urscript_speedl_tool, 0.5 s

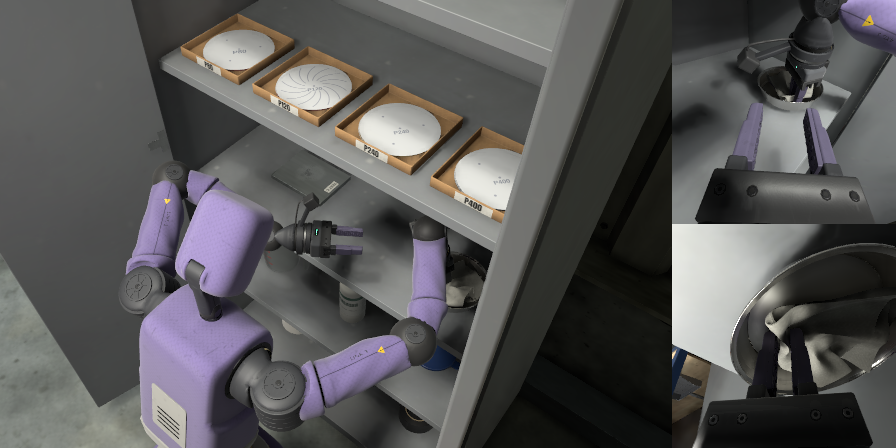R 210 1081 779, 20 98 -1, 89 -18 41, 11. L 40 986 825, 100 5 -5, -5 -1 -100, 37. Camera 1110, 0 75 66, 100 0 0

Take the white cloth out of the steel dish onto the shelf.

speedl(in_tool([-0.002, 0.012, -0.027, -0.07, -0.03, 0.00]), a=5) # right
rq_move(226) # right
speedl(in_tool([-0.001, -0.001, 0.001, 0.00, 0.00, 0.00]), a=5) # left
rq_move(118) # left
